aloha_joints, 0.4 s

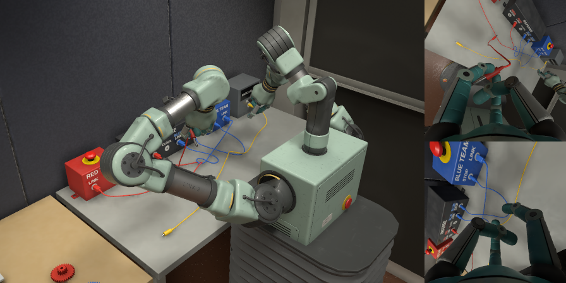R joints 143 -14 139 122 79 49 -111, 503 -335 171, 50 0 -87, -87 0 -50, 33, tips 0 28 102, 20 11 146, -19 12 147. L joints 138 52 -72 132 158 -114 -77, 316 178 371, 51 -21 -84, 77 -33 55, 19, tips 0 -28 101, 12 -3 147, -12 -4 147. Torso joints 276. Base. Camera -485 952 1027, 58 -62 -53, -73 -69 1
[2.412, 0.910, -1.260, 2.299, 2.759, -1.991, -1.338, 0.14, 0.000, -0.028, 0.101, 0.012, -0.003, 0.147, -0.012, -0.004, 0.147, 2.490, -0.250, 2.428, 2.122, 1.374, 0.862, -1.941, 0.23, 0.000, 0.028, 0.102, 0.020, 0.011, 0.146, -0.019, 0.012, 0.147, 0.276, 0.000, 0.000, 0.000]

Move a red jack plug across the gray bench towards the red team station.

[2.141, 1.024, -1.250, 2.459, 2.618, -1.922, -1.479, 0.03, 0.000, -0.028, 0.101, -0.001, -0.002, 0.141, 0.001, -0.002, 0.141, 2.490, -0.250, 2.428, 2.123, 1.374, 0.862, -1.942, 0.23, 0.000, 0.028, 0.102, 0.019, 0.011, 0.145, -0.019, 0.012, 0.146, 0.276, 0.000, 0.000, 0.000]
